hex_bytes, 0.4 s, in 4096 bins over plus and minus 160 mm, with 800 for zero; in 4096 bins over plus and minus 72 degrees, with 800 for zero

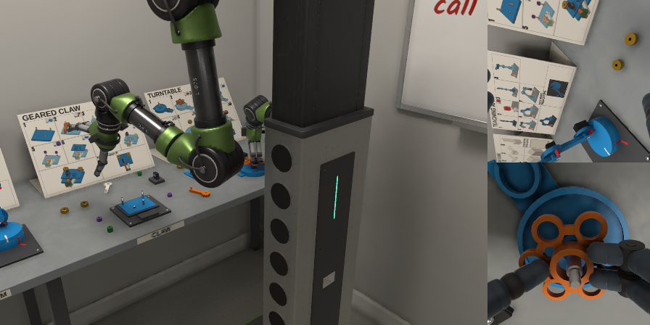R 31 647 1532, -1 100 0, 15 0 -99, 29, tips 0 -24 130, 12 22 130, -12 23 130. L -464 460 1177, -68 56 47, 46 83 -32, 126, tips 0 75 145, 12 -74 147, -12 -74 147. Base. Camera 692, 0 39 92, 100 1 0

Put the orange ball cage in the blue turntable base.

80982085B800800800E29800800800800800800800800800800800800800800800000800800800800800800800800800800800800
